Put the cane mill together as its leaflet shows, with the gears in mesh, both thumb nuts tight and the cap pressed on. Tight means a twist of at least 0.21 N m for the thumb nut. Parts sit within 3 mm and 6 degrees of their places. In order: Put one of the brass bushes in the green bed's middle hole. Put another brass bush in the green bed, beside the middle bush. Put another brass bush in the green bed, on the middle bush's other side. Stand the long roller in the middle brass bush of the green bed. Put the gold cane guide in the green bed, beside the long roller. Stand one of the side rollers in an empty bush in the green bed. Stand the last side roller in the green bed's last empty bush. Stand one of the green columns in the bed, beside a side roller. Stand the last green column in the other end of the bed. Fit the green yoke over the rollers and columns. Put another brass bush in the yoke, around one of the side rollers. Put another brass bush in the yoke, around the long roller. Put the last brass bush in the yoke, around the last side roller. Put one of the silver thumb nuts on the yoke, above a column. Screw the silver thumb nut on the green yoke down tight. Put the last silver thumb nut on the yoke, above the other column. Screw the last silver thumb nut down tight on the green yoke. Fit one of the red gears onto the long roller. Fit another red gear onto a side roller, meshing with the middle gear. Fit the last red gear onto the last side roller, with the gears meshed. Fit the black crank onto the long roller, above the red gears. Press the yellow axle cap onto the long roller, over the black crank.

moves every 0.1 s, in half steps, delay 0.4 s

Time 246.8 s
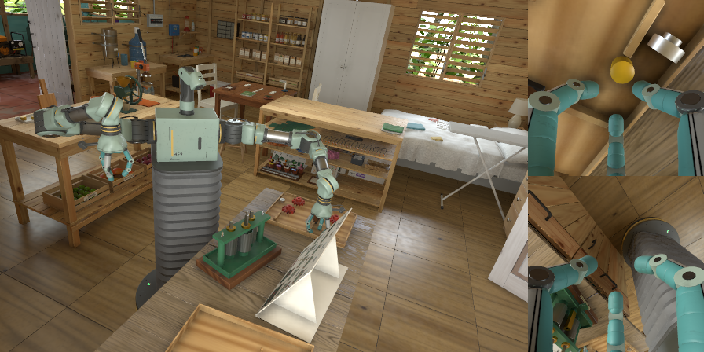C525 R386643535500600499500501600046t500469647i527516647m473515646e324610557 L586720589500600500557500418042t500529647i525485647m475486647e571637654

L496432501
L498458501
hold
hold
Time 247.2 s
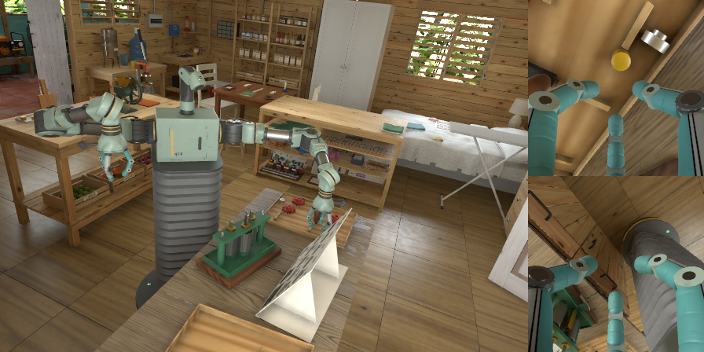C525 R386643535500600500500500600046t500469647i527516647m473515646e324610557 L586710588500600500557500418042t500529647i525485647m475485647e571635656

hold
L511498496498512491500
L523498489496526483500
L535498482494542472500
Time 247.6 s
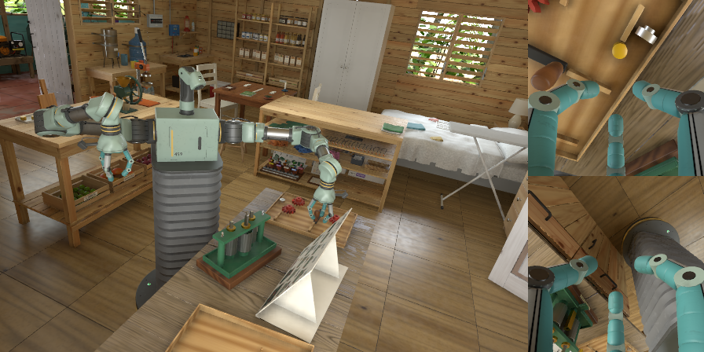C525 R386643535500600499500501600046t500469647i527516647m473515646e324610557 L585701588500600500557500418042t500529647i525485647m475485647e571632657

L542500477493552468500
L545500474492556463500
L545502474492556463500t500499500i499501500m501501500
L540502477491550467500
